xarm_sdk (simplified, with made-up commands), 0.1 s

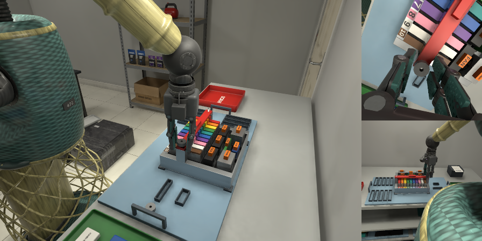R 658 -121 1013, -1 1 -100, 100 7 -1, 32. Base. Camera 784 -605 1372, -22 83 -51, 97 25 -1
arm.set_servo_cartesian([658.0, -121.2, 1012.7, -179.5, -0.7, 94.2])
arm.set_gripper_position(247)
base.move(0.0, 0.0, 0.0)

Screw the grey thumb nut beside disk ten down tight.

arm.set_servo_cartesian([657.2, -121.0, 1011.6, -179.5, -0.8, 109.3])
